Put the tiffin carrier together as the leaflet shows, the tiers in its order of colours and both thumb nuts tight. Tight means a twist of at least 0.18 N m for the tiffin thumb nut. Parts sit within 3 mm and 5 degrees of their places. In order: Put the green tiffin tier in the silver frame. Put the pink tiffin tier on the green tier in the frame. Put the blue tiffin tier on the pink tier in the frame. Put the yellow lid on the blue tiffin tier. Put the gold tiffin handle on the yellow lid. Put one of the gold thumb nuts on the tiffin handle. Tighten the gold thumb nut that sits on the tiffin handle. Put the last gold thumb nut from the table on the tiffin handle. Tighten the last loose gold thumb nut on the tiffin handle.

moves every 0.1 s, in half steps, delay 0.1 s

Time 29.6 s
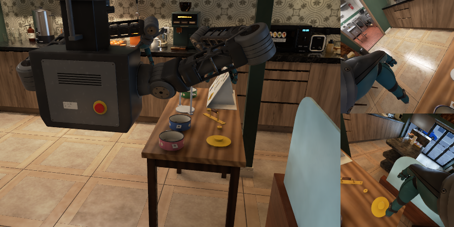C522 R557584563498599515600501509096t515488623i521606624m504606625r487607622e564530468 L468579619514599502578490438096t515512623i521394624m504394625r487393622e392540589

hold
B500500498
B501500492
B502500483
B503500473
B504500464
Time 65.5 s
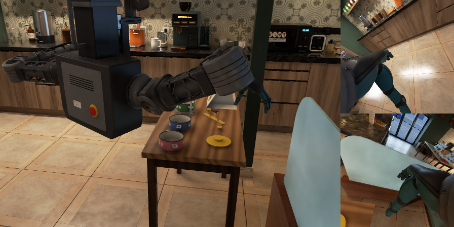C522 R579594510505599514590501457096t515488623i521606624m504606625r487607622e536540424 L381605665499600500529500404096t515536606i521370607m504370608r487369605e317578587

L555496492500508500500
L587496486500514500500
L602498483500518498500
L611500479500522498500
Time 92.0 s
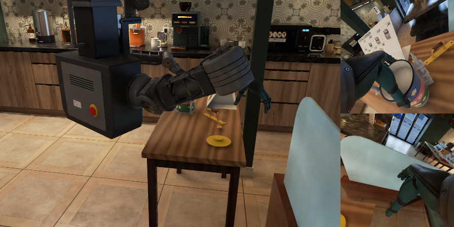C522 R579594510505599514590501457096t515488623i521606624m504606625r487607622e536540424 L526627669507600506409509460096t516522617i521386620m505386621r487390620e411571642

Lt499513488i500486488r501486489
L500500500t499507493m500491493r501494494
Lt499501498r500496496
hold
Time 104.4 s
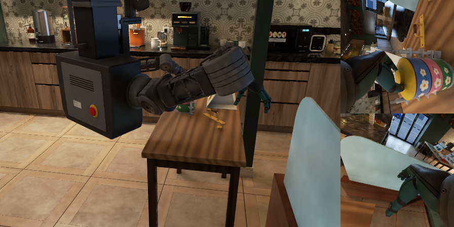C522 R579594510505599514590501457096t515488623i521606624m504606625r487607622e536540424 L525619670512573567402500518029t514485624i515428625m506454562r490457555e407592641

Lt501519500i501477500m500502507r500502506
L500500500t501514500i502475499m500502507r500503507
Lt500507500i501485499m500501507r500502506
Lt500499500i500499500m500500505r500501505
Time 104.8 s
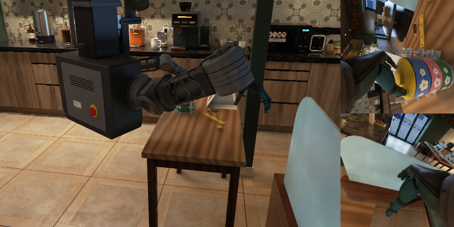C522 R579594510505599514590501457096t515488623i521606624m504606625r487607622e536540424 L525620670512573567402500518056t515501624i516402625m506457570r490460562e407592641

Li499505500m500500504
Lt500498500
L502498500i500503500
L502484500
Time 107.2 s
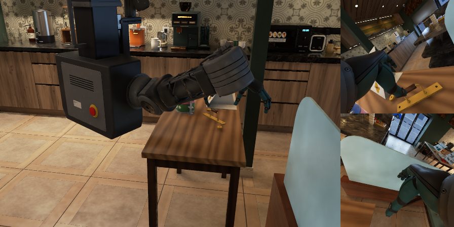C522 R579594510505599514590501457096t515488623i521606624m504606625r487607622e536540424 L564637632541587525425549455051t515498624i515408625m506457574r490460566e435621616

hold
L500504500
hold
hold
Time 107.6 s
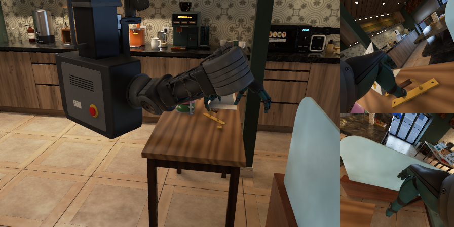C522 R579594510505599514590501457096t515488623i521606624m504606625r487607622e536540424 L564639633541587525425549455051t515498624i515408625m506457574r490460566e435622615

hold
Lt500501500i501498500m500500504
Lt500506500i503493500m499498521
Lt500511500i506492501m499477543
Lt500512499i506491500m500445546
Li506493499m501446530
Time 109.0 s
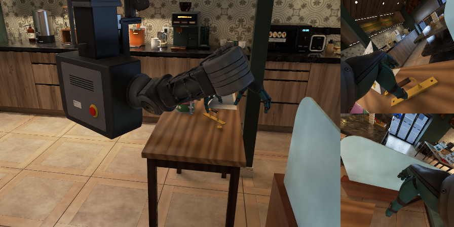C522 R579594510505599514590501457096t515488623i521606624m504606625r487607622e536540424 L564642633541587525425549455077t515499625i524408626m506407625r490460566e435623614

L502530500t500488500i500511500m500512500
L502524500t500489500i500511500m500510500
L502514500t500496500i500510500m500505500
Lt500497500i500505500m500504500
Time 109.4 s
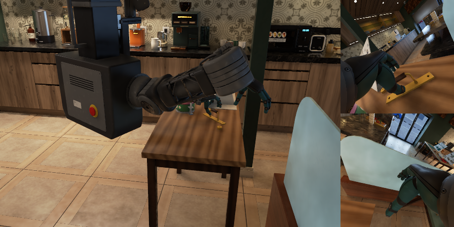C522 R579594510505599514590501457096t515488623i521606624m504606625r487607622e536540424 L564647633541587525425548454051t515486624i524418626m506421625r490460566e435625613

L500500500t500501500i500501500m500501500
Lt500495499i500501499m500504499
Lt500498500i500501500m500501500
Lt500496500i500504500m500502500
L500502500t500491500i500510500m500509500
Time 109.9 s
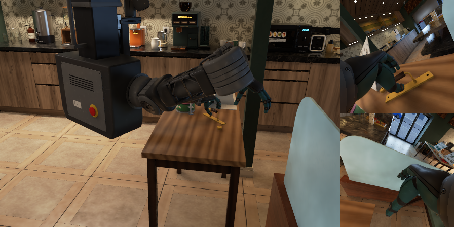C522 R579594510505599514590501457096t515488623i521606624m504606625r487607622e536540424 L565648633541587525425549455042t515482624i524424625m506425625r490460566e435625613

L500502502t500489500i500512500m500512500
Lt500489500i500512500m500512500
Lt500490500i500512500m500511500
Lt500491500i500505500m500505500
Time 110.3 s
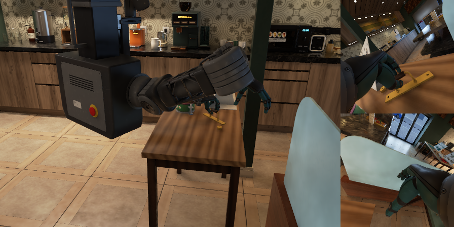C522 R579594510505599514590501457096t515488623i521606624m504606625r487607622e536540424 L565648633541587525425549455015t515469624i524439626m506439625r490460566e435625613

Lt500497500i500505500m500505500
Lt500499499i499502499m500502499
Lt501493497i499506498m500505497r500500499
Lt501486495i498508497m500507496r500500497
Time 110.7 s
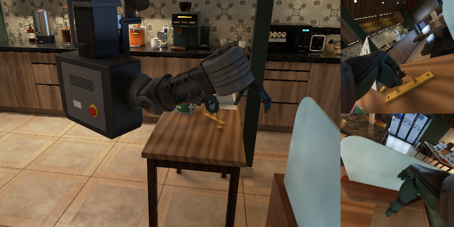C522 R579594510505599514590501457096t515488623i521606624m504606625r487607622e536540424 L565648633541587525425549455012t515468624i524441625m506441625r490460565e435625613

L500492500t502483495m500507497
L500474498i499508498r500500497
L500460498m499507497r500500497
L500462498i499508497
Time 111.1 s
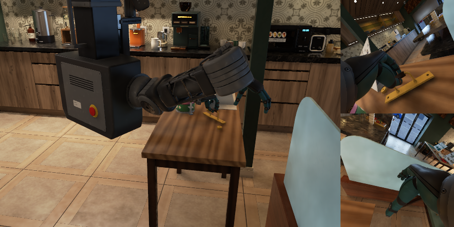C522 R579594510505599514590501457096t515488623i521606624m504606625r487607622e536540424 L565643633541587525425549455011t515467624i524441626m506441625r490460561e436624613

L500476500r500500497e502488509
Le503490507
L500494500r500499497
hold
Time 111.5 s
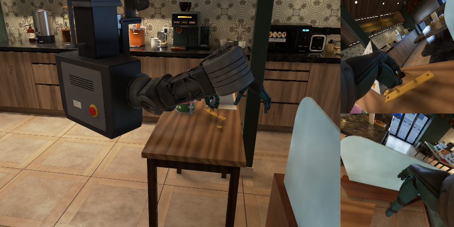C522 R579594510505599514590501457096t515488623i521606624m504606625r487607622e536540424 L564641633541587525425549455011t515467624i524441625m506441625r490459558e436622615

hold
L496476507r500499499
L490450518500502500500
L485418530500504500500
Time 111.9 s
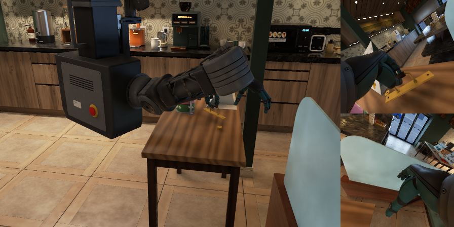C522 R579594510505599514590501457096t515488623i521606624m504606625r487607622e536540424 L563634635542587525425549455011t515467624i524441625m506441625r490458557e435621616

L480402537500504502500r500499499
L477392540500504500500e489450543
L473392541500506500500
L466398542500506500500
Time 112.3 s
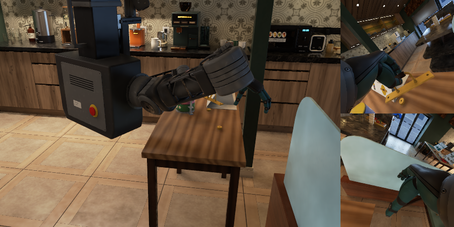C522 R579594510505599514590501457096t515488623i521606624m504606625r487607622e536540424 L559616642542587524424549457011t515467624i524441625m506441625r490457556e433612624

L462404545498506502500
L452414551500506502500
L443422557500508500500
L428438560
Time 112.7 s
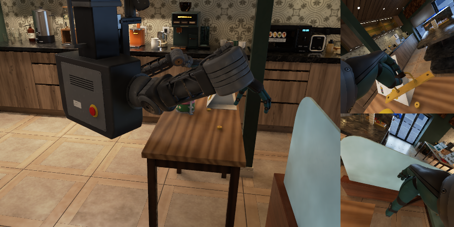C522 R579594510505599514590501457096t515488623i521606624m504606625r487607622e536540424 L548596653543588521421548461011t515467624i524441625m506441625r490457556e427604631

L417452562500506500500e429480534
L408468564500506500500e419484532
L406478564500506500500
L421504554
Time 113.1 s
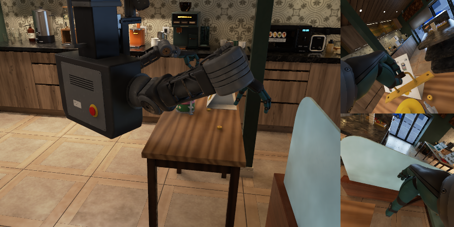C522 R579594510505599514590501457096t515488623i521606624m504606625r487607622e536540424 L530590666544588520420548464011t515467624i524441625m506441625r490457556e411601637

L442526541498504500500
L471540522
L490538510
L502524502t501484495r500499500
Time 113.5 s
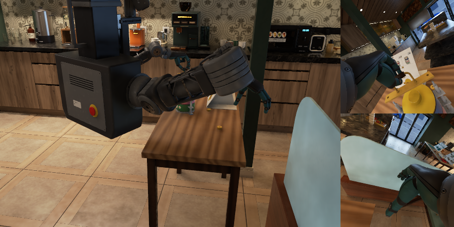C522 R579594510505599514590501457096t515488623i521606624m504606625r487607622e536540424 L524598670544588519420548465011t515467624i524441625m506441625r490457556e403604638

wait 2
L500500500
hold
L500502498
L501506496
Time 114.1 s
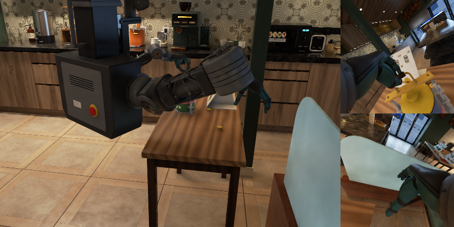C522 R579594510505599514590501457096t515488623i521606624m504606625r487607622e536540424 L524598670544588519420548465011t515467624i524441625m506441625r490456556e402605637

L501508496
hold
hold
hold
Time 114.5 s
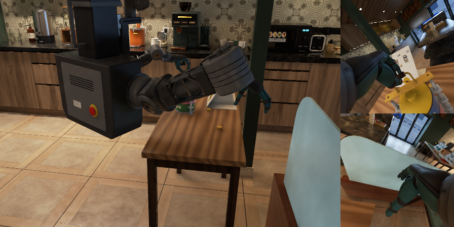C522 R579594510505599514590501457096t515488623i521606624m504606625r487607622e536540424 L524599670544588519419548465011t515467624i524441625m506441625r490456556e402605637

L500508500500498500500
L500516500
L500514500
L500504500502500500500
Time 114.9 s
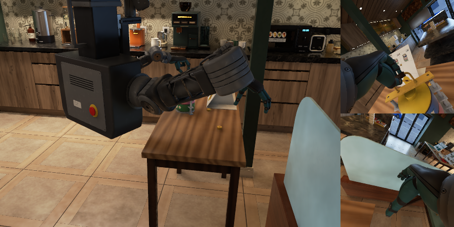C522 R579594510505599514590501457096t515488623i521606624m504606625r487607622e536540424 L524602670544588519420548464011t515467624i524441625m506441625r490456556e402606637

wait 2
L500498500
L500502500
L500508500498498500500
L498514500
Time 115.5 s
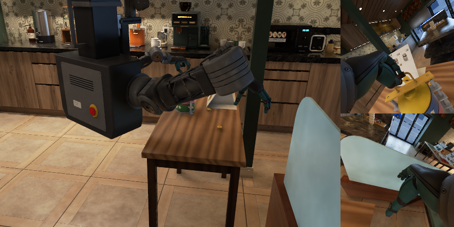C522 R579594510505599514590501457096t515488623i521606624m504606625r487607622e536540424 L524602670544588520420548465011t515467624i524441625m506441625r490456556e402607637

L498516498
L500512500
hold
hold
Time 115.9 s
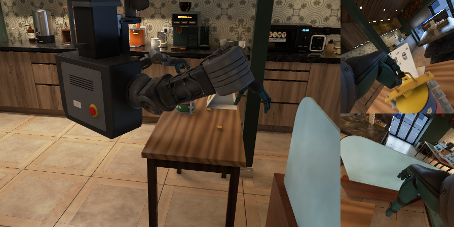C522 R579594510505599514590501457096t515488623i521606624m504606625r487607622e536540424 L524605670544588519420548464011t515467624i524441625m506441625r490456556e401608636

L500502500500500502500
hold
hold
L500504500t501488496i499505498m500505498
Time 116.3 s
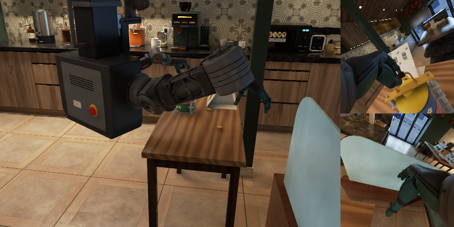C522 R579594510505599514590501457096t515488623i521606624m504606625r487607622e536540424 L524605670543588519420547464011t515467624i524441625m506441625r490456556e401608636

Lt500496499i500502500m500502500
L500502500t500501500i500499500m500499500
Lt500504500i500497500m500497500
Lt500505500i500495500m500495500
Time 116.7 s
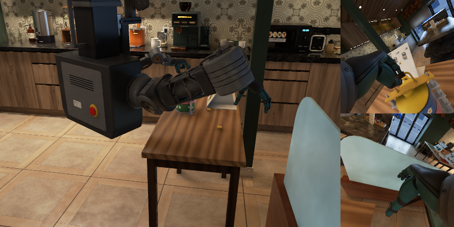C522 R579594510505599514590501457096t515488623i521606624m504606625r487607622e536540424 L524605670543588519420547464016t515469624i524439625m506439625r490456556e401608636

Lt500517500i500484500m500483500r500502504
Lt500517500i500481500m500482500r500503506
Li500486500r500503507
Lr500501506
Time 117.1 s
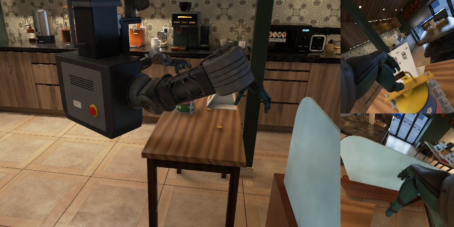C522 R579594510505599514590501457096t515488623i521606624m504606625r487607622e536540424 L524605670543588519420547464050t514486624i524421625m506420625r490460562e401608636

Lr500500504
Lr500500503
hold
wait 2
L500494502
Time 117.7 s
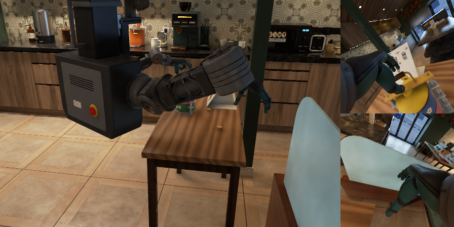C522 R579594510505599514590501457096t515488623i521606624m504606625r487607622e536540424 L524605670543588519420547464052t514487624i524420625m506420625r490460566e401608636

L500474502
L500450498
L513436478501498496500
L526436456504498491500
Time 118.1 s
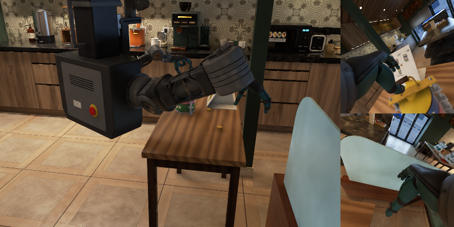C522 R579594510505599514590501457096t515488623i521606624m504606625r487607622e536540424 L526595667545587520421549463052t514487624i524420625m506420625r490460566e404605637

L540458431505496485500
L545484416508496481500e530524486
L549512404509496479500e530542476
L551528405509496477500e532556466
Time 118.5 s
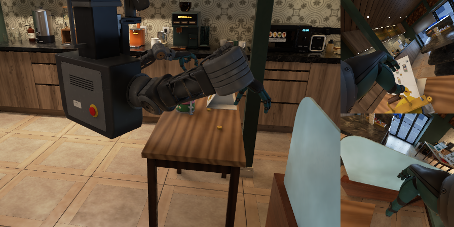C522 R579594510505599514590501457096t515488623i521606624m504606625r487607622e536540424 L534592653553581525428559464052t514487624i524420625m506420625r490460566e410609635

L550544411507494479500
L547560416503494484500
L544568421500496492500
L543572423496496499500
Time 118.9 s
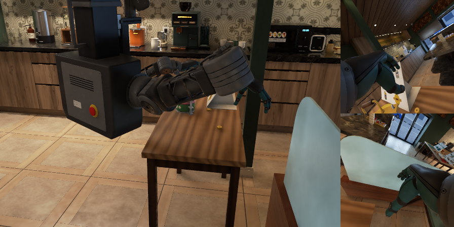C522 R579594510505599514590501457096t515488623i521606624m504606625r487607622e536540424 L544602635561574529436567463052t514487624i524420625m506420625r490460566e417622625

L544572428492494510500
L544572428488494520500
L545568434484496527500e564496467
L542562440483496533500e568486472
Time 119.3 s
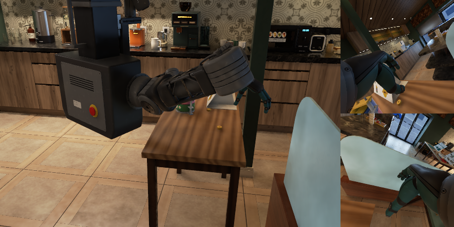C522 R579594510505599514590501457096t515488623i521606624m504606625r487607622e536540425 L553617621551582525430557456052t514487624i524420625m506420625r490460566e428626616

L540556447482496535500e570480470
L538552449480496535500e569480466
L539550451481496533500
L539550451483496533500e568460468
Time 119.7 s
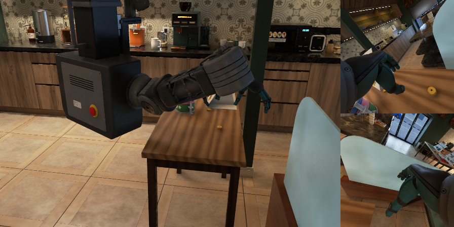C522 R579594510505599514590501457096t515488623i521606624m504606625r487607622e536540424 L561630609526596513420529447052t514487624i524420625m506420625r490460566e442622609

L539556451482498535500e565442481
L536562457483498533500e562430489
L528570467485496530500e550440486
L518574475489496522500e538456484
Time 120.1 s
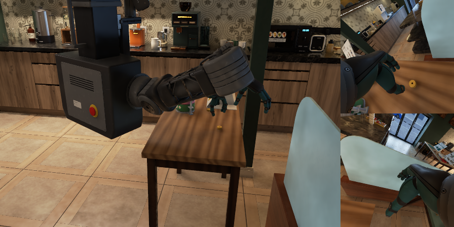C522 R579594510505599514590501457096t515488623i521606624m504606625r487607622e536540424 L566643600504600503418505443052t514487624i524420625m506420625r490460566e454610605

L510564484493498513500e520474492
L501544494e508486502
L498522500e501494506
hold
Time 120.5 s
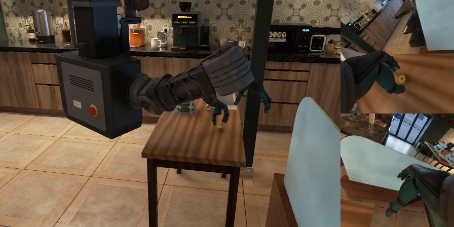C522 R579594510505599514590501457096t515488623i521606624m504606625r487607622e536540424 L567651599500600501418501443052t514487624i524420625m506420625r490460566e457606605

hold
hold
L500500500
L502508500t501497500i500502500m500501500
L502522500500500502500t501491500i499504500m500504500r500500498e504494499
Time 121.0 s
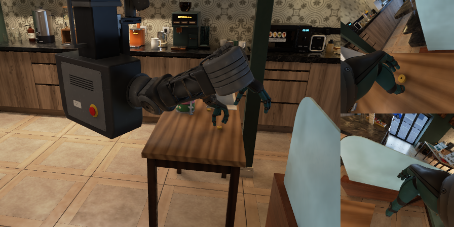C522 R579594510505599514590501457096t515488623i521606624m504606625r487607622e536540424 L567652599501600500418501443050t515486624i524421625m506420625r490460566e457607605

L502534500t501496500i500502500m500501500r500500499e506486501
L504532501t500491499i499505499m500505499r500500498e505484503
L504524501t500503500i500499500m501500500r500500501e504488501
hold
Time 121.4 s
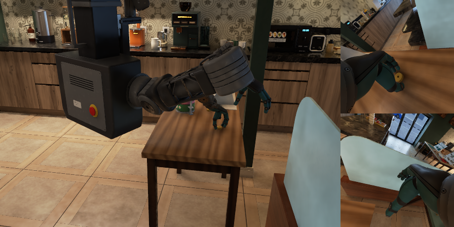C522 R579594510505599514590501457096t515488623i521606624m504606625r487607622e536540424 L567658599500600501418500443040t515479624i523425625m506424625r490460564e458604605

L500502498m500498501
hold
hold
L498500502
L497502503e498492508
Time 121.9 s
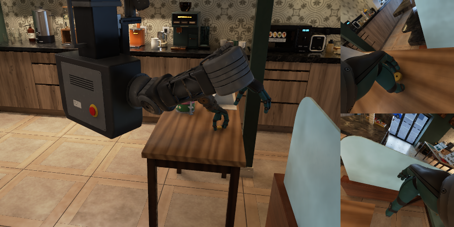C522 R579594510505599514590501457096t515488623i521606624m504606625r487607622e536540424 L568658598500600500418500443047t515484624i524422625m506422626r490460566e458604605

hold
L499502504498498500500
L498502502498498500500
hold
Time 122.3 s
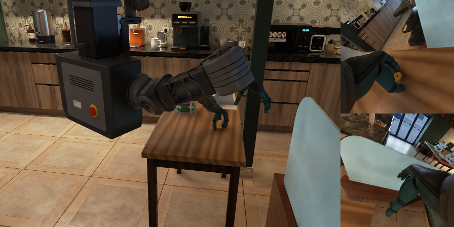C522 R579594510505599514590501457096t515488623i521606624m504606625r487607622e536540424 L567658599500600500418500442047t515484624i524422625m506422625r490460566e458603606

hold
Lt500488500i500512500m500512500
L500502500
Lt500488500i500513500m500513500
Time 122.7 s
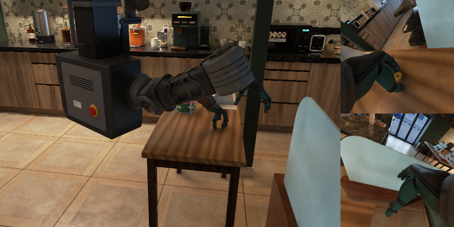C522 R579594510505599514590501457096t515488623i521606624m504606625r487607622e536540424 L567658599500600500418500442031t515476624i524431626m506430626r490460566e458603606

Lt500490500i500509500m500512500
Lt500492500m500505500
Lt500500499i500502499m500501499
Lt501494497i499504498m500502497r500500499
